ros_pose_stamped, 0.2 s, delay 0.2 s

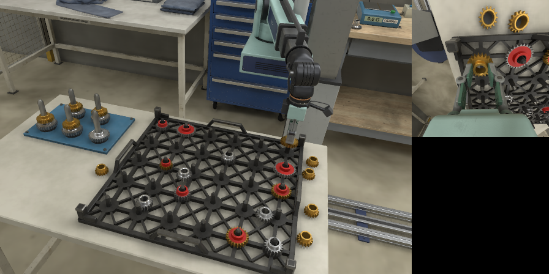R -97 543 83, 0 0 -100, 0 100 0, 31. Base. Camera -51 1482 736, 20 -77 -60, -96 -28 4
pose: {position: {x: -0.0971, y: 0.5426, z: 0.0830}, orientation: {x: -0.001, y: -1.000, z: 0.001, w: 0.000}}
gripper: {position: 0.0314}
base: {forward: 0.0000, left: 0.0000, turn_left: 0.000}

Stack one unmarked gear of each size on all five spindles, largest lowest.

pose: {position: {x: -0.0971, y: 0.5428, z: 0.0948}, orientation: {x: -0.001, y: -1.000, z: 0.001, w: 0.001}}
gripper: {position: 0.0157}
base: {forward: -0.0002, left: 0.0000, turn_left: 0.000}
